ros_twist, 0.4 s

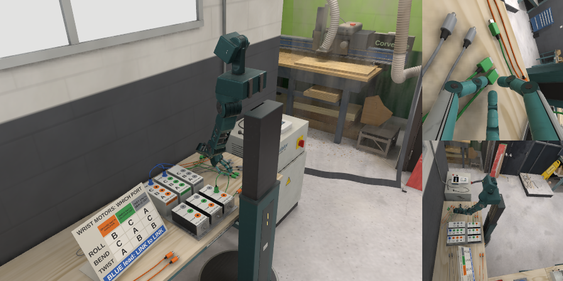R 266 -261 37, -80 -14 -58, -43 80 41, 22, tips 0 -20 153, 16 9 152, -17 10 152. Base. Camera -778 1187 1252, 56 -68 -48, -78 -63 -2

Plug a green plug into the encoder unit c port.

twist: {linear: {x: -0.010, y: -0.002, z: -0.022}, angular: {x: 0.00, y: 0.00, z: -0.02}}
gripper: {position: 0.023}
thumb: {thumb_x: 0.000, thumb_y: 0.000, thumb_z: 0.000}
index: {index_x: 0.001, index_y: 0.003, index_z: -0.001}
middle: {middle_x: 0.000, middle_y: 0.000, middle_z: 0.000}
cmd_vel: {linear: {x: 0.000, y: 0.000}, angular: {z: 0.000}}
